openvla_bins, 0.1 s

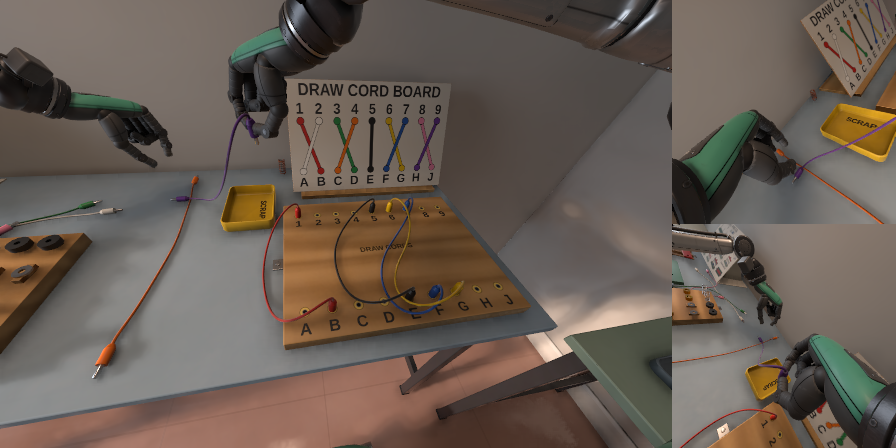R -119 -131 324, -29 72 63, -72 -60 34, 2, tips 18 34 106, 18 57 109, 7 45 63, -10 42 56, -22 42 51. L -361 -139 456, 19 67 72, -35 73 -58, 12, tips 15 -28 124, 15 -66 125, 6 -43 74, -10 -40 66, -21 -39 59. Base. Camera 1164, 6 -73 -69

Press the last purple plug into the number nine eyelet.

129 129 129 116 132 132 0 128 128 128 128 128 128 128 128 128 128 128 128 128 128 128 119 132 137 123 115 133 32 128 128 128 128 128 128 128 128 128 128 128 128 128 128 128 128 128 128
